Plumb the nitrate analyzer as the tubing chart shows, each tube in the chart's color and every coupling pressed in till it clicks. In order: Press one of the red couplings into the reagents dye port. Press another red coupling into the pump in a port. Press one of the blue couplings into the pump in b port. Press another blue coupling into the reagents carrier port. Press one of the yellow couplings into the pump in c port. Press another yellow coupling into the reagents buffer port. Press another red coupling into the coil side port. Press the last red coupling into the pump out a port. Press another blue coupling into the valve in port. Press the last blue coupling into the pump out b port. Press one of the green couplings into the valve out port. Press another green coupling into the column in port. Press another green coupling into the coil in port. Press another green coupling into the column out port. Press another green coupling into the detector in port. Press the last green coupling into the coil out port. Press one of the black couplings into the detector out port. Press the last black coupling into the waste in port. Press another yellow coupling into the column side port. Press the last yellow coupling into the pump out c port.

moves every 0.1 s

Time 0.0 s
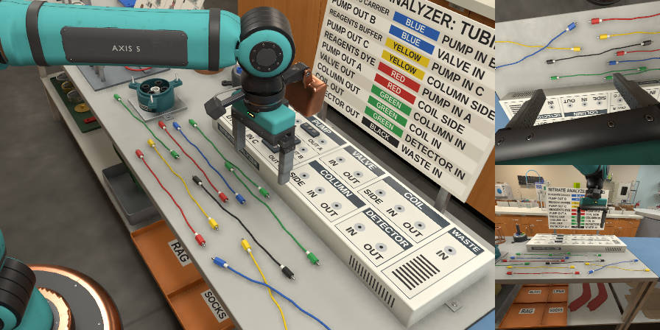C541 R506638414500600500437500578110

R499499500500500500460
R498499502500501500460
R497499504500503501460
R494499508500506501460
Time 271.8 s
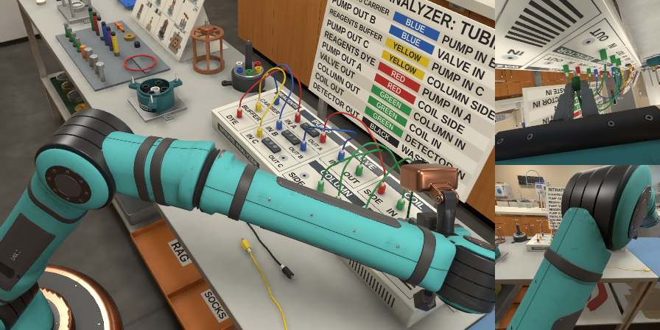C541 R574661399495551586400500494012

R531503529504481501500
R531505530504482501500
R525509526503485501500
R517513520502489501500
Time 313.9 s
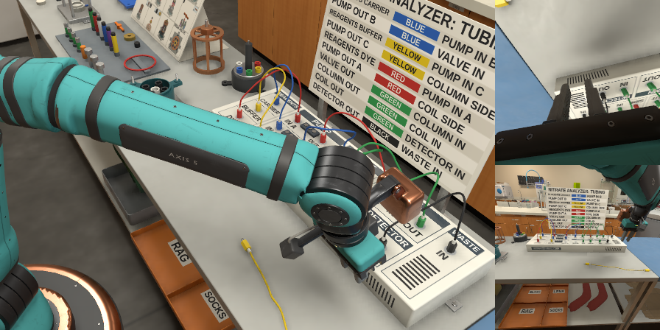C541 R543659372526596514452500588024

R474501508497518510500
R475502509497518510500
R478502509498517510500
R484501507498512507500
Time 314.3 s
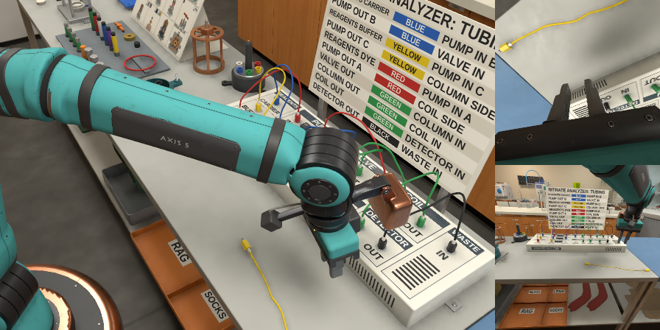C541 R534660376516599506473499596024

hold
hold
hold
hold
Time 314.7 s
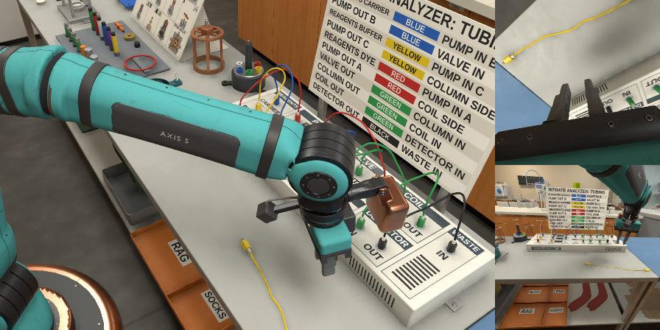C541 R533661376513599504478499598024

R491500504500506504500
R483501509500513507500
R478503511499517509500
R478504512499518510500
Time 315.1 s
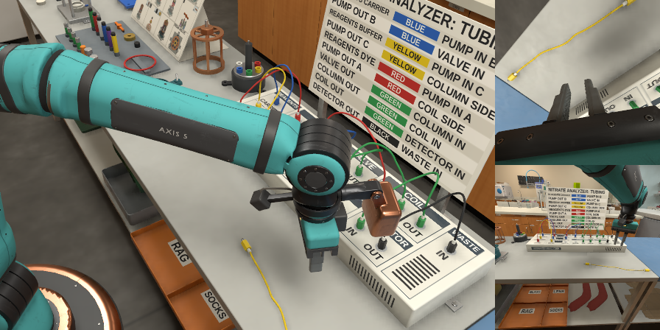C541 R527662379505600502494498600024

R479504512499518510500
R479504513500519510500
R478505514500519510500
R478506515501519510500
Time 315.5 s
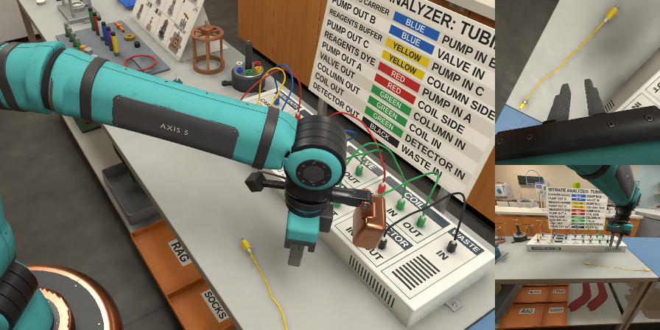C541 R520664384493600502518499598024

R479508517501519509500
R480508518501519509500
R481508520502519508500
R482508521503519508500
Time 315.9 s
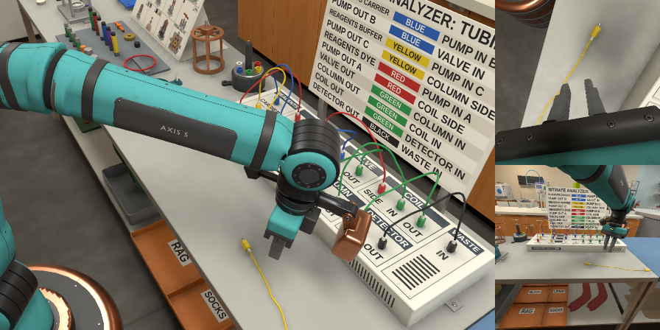C541 R513668391483598507542501591024

R482509521503519507500
R482511520504519507500
R482512519505519507500
R483513519506519507500
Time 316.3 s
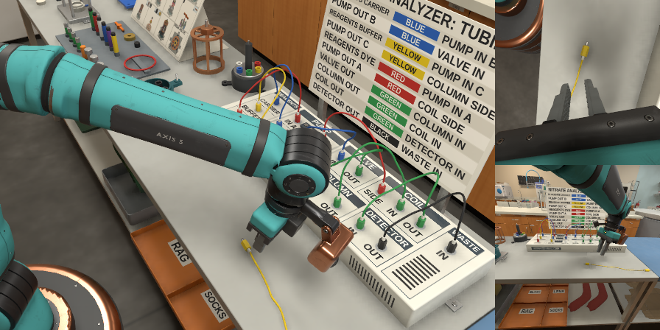C541 R507672398477596517562501578024

R485514520506519506500
R487515520506519506500
R488515520507519505500
R489515519507518505500
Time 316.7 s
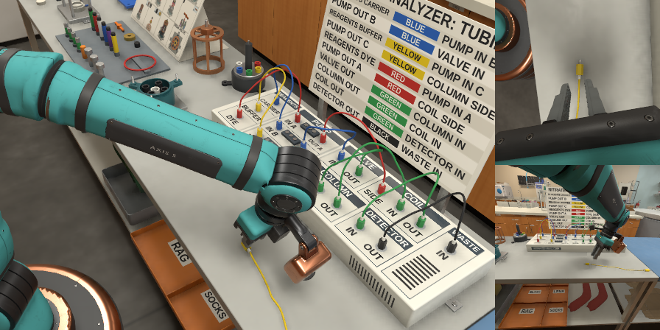C541 R503678405476592530579501561024

R491513517506516504500
R493511514505513503500
R495508510504510502500
R496504506503507501500
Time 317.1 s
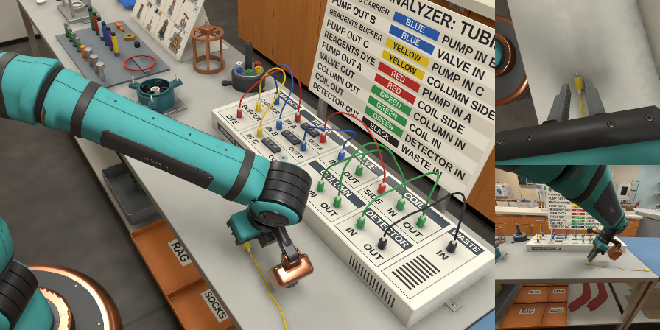C541 R501682410478589540588501547024

R497501503
hold
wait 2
R499500500500500500503
R499502500
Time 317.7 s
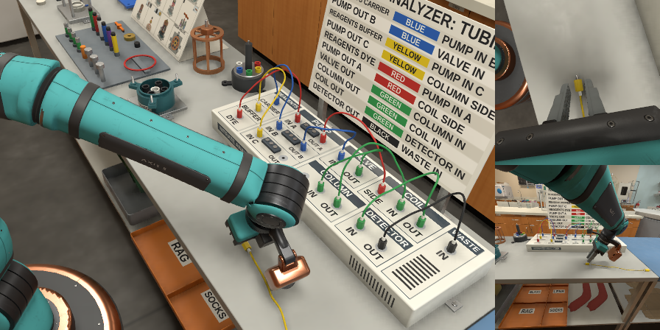C541 R500683411478589541589501546025

R500505500500501500497
R499508500
R499510500500501500500
R498512500500502500500
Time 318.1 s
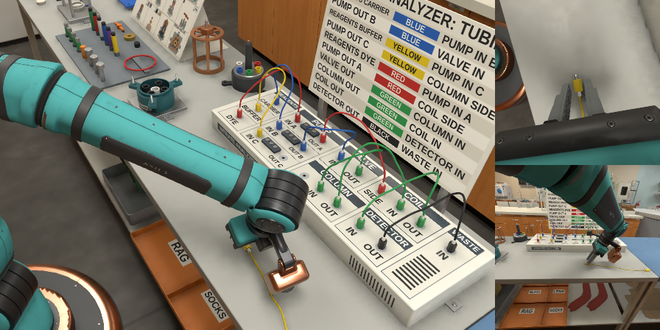C541 R501686411479589541589501545022

R498510500
R498509499
R499506499
R499504499500501500500
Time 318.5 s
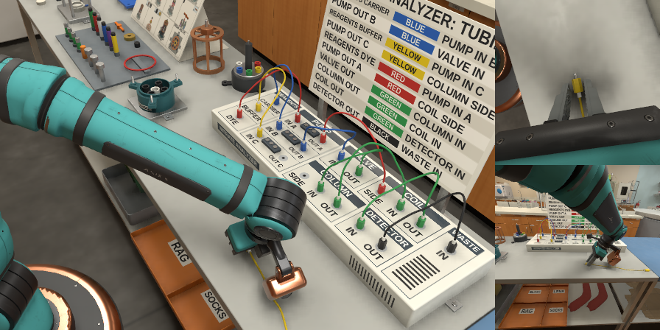C541 R500690410479589541590501543022

hold
R499500500
R499499500
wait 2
R499499500500500500478
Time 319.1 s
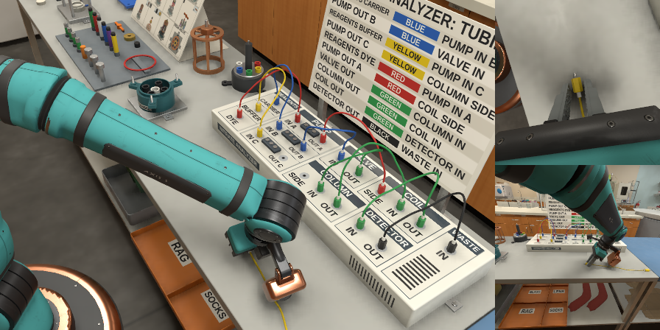C541 R500690410480589542590501543022

hold
hold
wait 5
R498496502498499499500
R497492505497497498500
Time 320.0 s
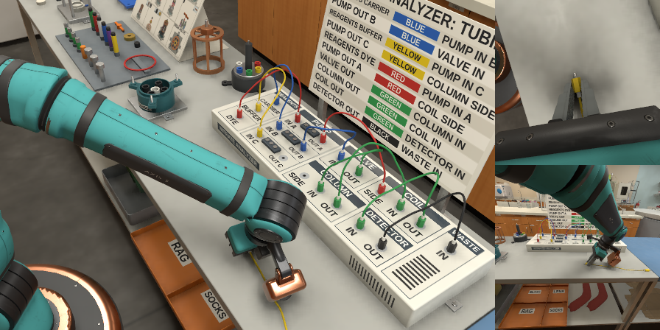C541 R500690410479589541590501543013

R495486508495496497500
R494482510493494496500
R493478513490492494500
R492476516488491493500
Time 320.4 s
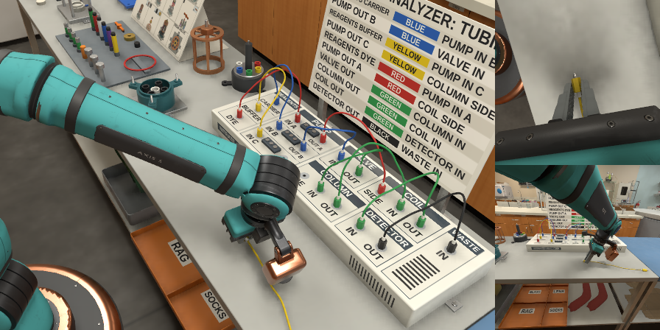C541 R499685414481593532587501549013

R493477517487490492500
R495478515487490491500
R497481513488490490500
R498482513488490489500
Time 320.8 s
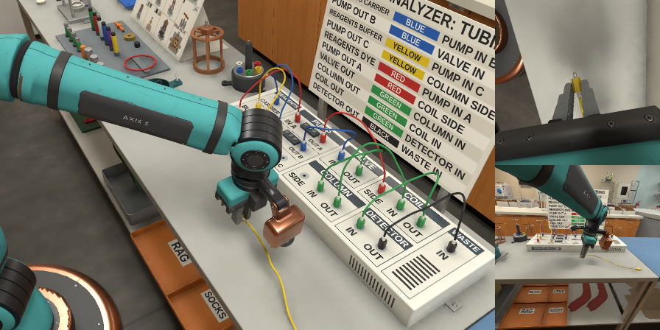C541 R497677420489598514580501560013

R499483513488490489500
R499484514488490489500
R501485513488490489500
R502486513488490488500
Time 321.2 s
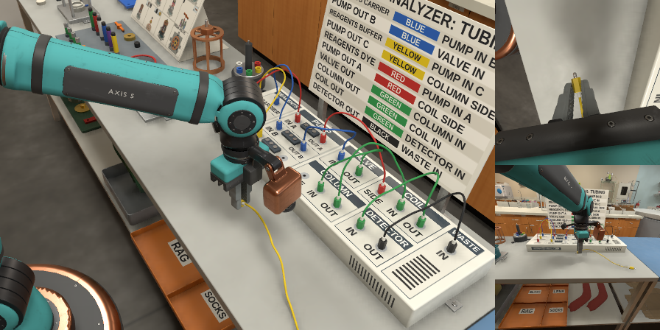C541 R497672424502600498572500569013

R503487513488490488500
R504489513489490488500
R506489513490490487500
R508490513490490487500
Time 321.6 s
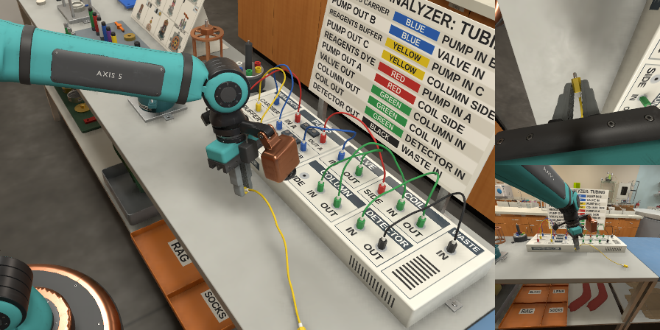C541 R499668429518597485562501578013

R509491514490490486500
R509492515491490486500
R510494514492490485500
R512495513493491485500
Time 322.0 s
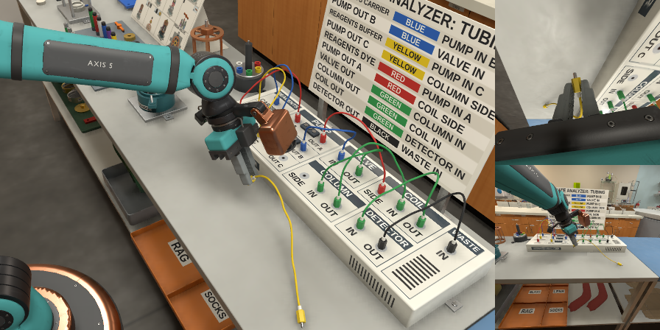C541 R503665434536590477552501585013

R516497512493491485500
R520497513494490484500
R523498514495489484500
R523499514495489484500
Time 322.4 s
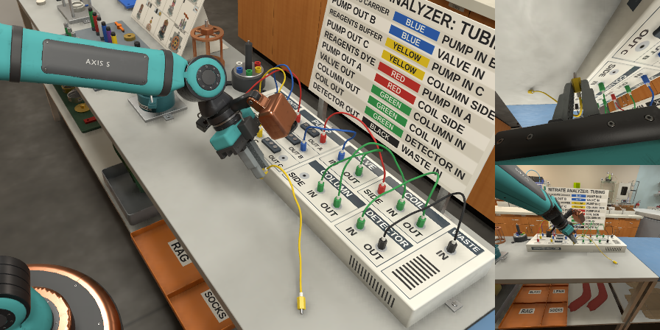C541 R510665439556579475541499591013

R525499514495489484500
R526499514495489484500
R528498515496489484500
R528497514496489484500
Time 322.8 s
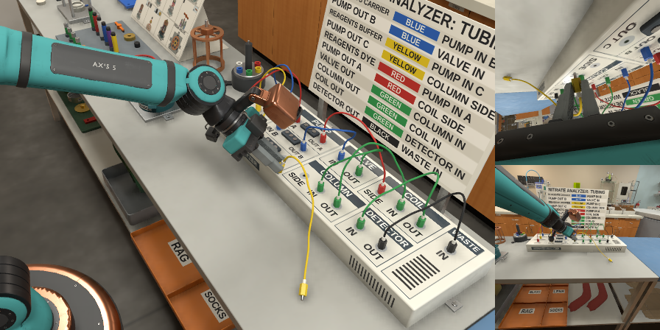C541 R519665444573565480528498596013

R529497513496489484500
R527497512496490485500
R523501509497492488500
R516505507498494492500
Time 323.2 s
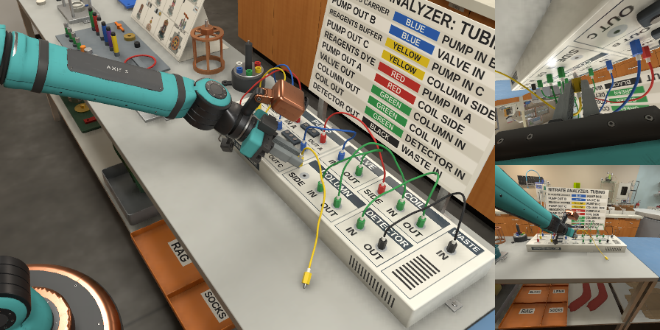C541 R530665449586550486516500599013

R508508503499496495500
R501510501
R499507500
hold
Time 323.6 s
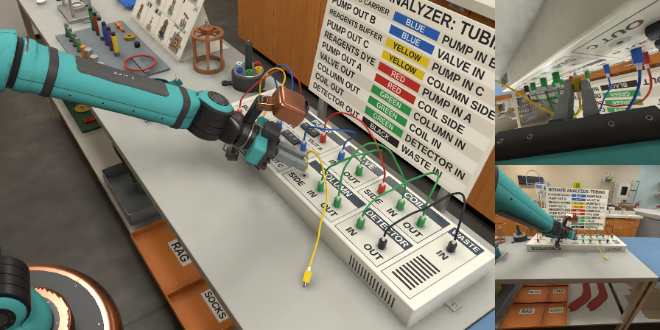C541 R532669450588546489512500599013

hold
hold
hold
hold
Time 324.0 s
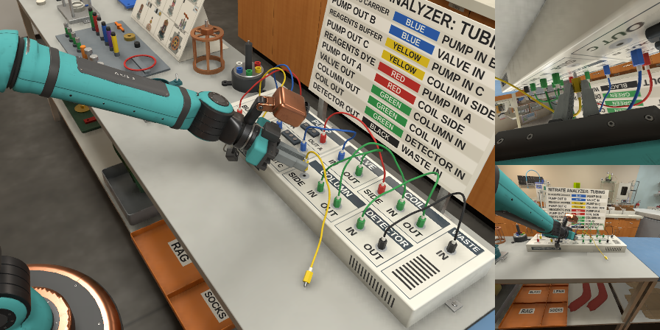C541 R532669450588546489512500599013

hold
hold
hold
hold
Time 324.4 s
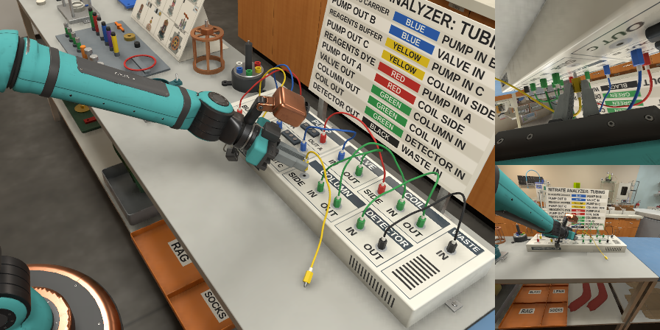C541 R532669450588546489512500599013

hold
hold
hold
hold
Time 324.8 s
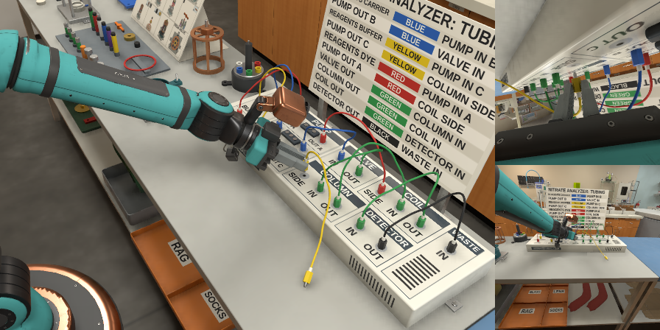C541 R532669450588546489512500599013

hold
hold
hold
hold
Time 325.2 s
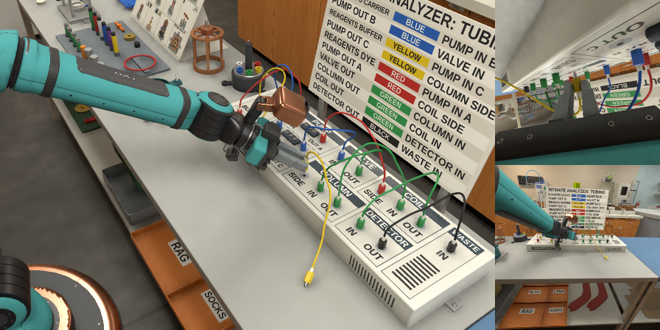C541 R532669450588546489512500599013

hold
hold
hold
R499500500
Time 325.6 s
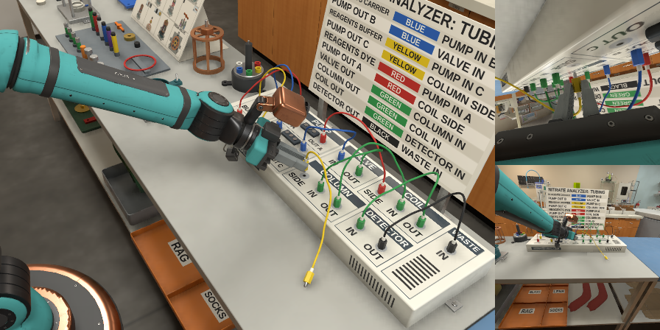C541 R532669450588546489512500599013

R500502500
R500505500
R499508500
R498507500
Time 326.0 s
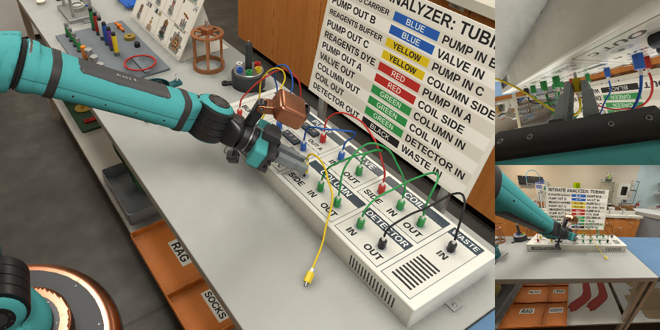C541 R532671450588546489512500599013

R498506500
R498505500
R498505500
R498506500
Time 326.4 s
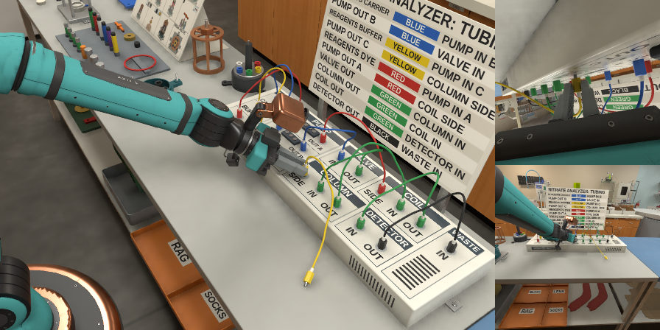C541 R532673450588545489512500599013

R498507500
R498508500
R498508500
hold
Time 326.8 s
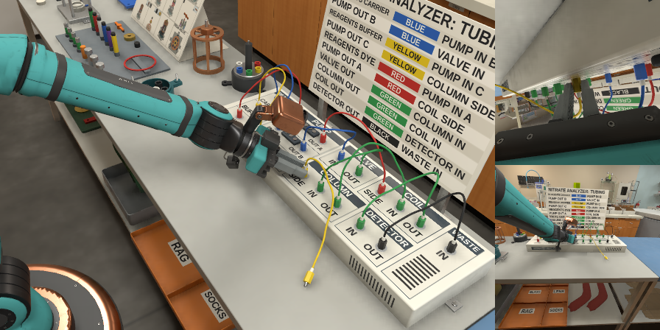C541 R532674450589545489512500599013

hold
hold
R499504500
R499503500
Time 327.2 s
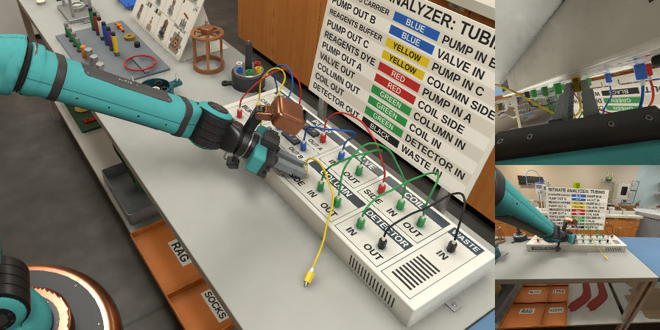C541 R532674450589545489512500599013

R499501500
R499500500
R499499500
hold
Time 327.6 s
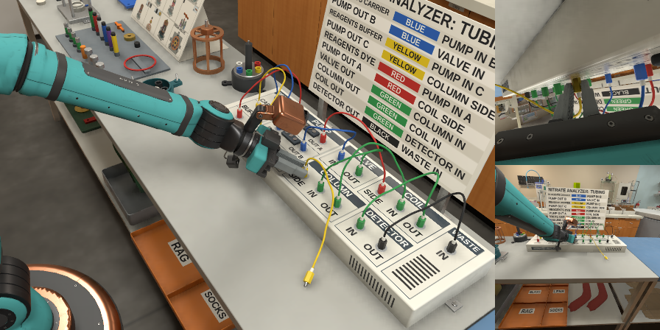C541 R532674450588546489513500599013

hold
R499499500500500500515
R499499500500500500504
hold
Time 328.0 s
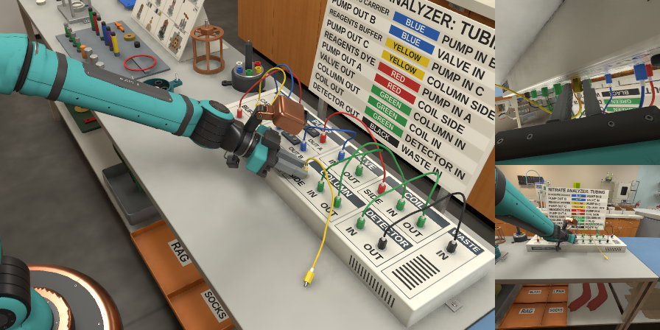C541 R532674450588546489513500599017

hold
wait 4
R495495501
R490492502
R483488504
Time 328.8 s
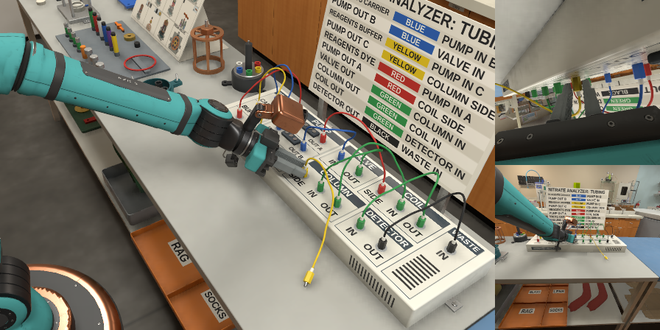C541 R531673450588546489513500599017

R478486503500500501508
R473487494500500503500
R470489484501501506500
R472492476501501509500
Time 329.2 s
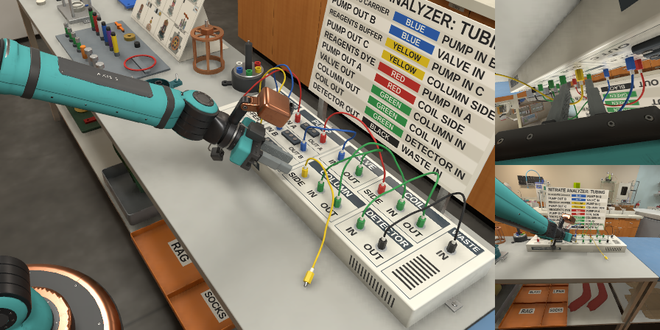C541 R522669449586549489513500599025

R477494475502502513500
R482496477502502515500
R484496479502501515500
R485498479502500515500
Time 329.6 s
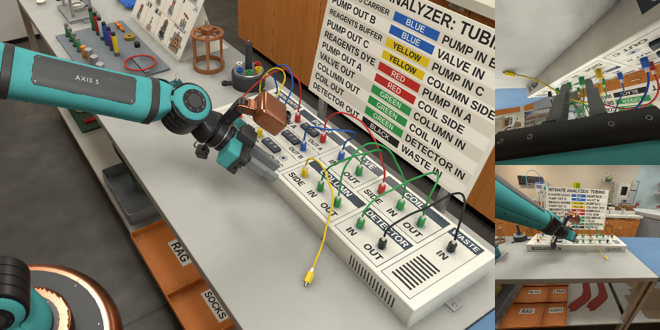C541 R515667440577563488515500599025

R485498477502500515500
R487500475502499515500
R488501473501497515500
R491502469501495514500
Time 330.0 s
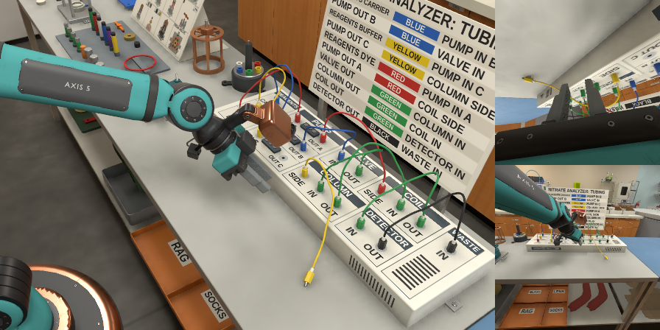C541 R510667431564576491513500599025

R493504465501494514500
R496505461500493513500
R499505460500492512500
R503507460500490511500
